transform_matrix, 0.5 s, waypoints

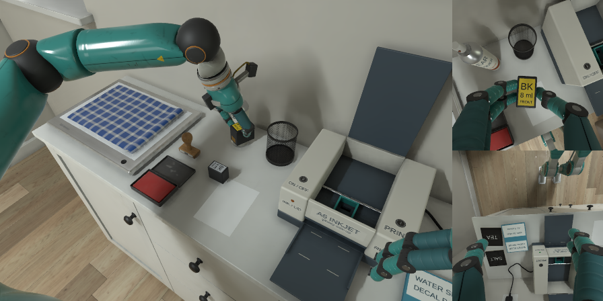R 402 -315 1072, 0 0 -100, 0 100 0, 126, tips 0 -75 146, 12 74 147, -12 74 147. L 605 90 989, 31 -14 -94, -42 -91 0, 24, tips 0 19 145, 12 -22 146, -12 -22 146. Camera 179 -197 1422, 56 44 -70, 58 -81 -5
right matrix: -1.000 0.001 0.001 0.402 0.001 1.000 0.000 -0.315 -0.001 0.000 -1.000 1.072; gripper: 0.126; thumb: 0.000 -0.075 0.146; index: 0.012 0.074 0.147; middle: -0.012 0.074 0.147
left matrix: 0.855 -0.417 0.309 0.605 -0.392 -0.909 -0.141 0.090 0.340 0.000 -0.940 0.989; gripper: 0.024; thumb: 0.000 0.019 0.145; index: 0.012 -0.022 0.146; middle: -0.012 -0.022 0.146

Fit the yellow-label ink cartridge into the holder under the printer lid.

right matrix: -1.000 0.001 0.002 0.400 0.001 1.000 0.000 -0.320 -0.002 0.000 -1.000 1.073
left matrix: 0.918 -0.205 0.338 0.599 -0.192 -0.979 -0.073 0.010 0.346 0.003 -0.938 0.993; gripper: 0.009; thumb: 0.000 -0.004 0.135; index: 0.012 -0.003 0.139; middle: -0.012 -0.003 0.139
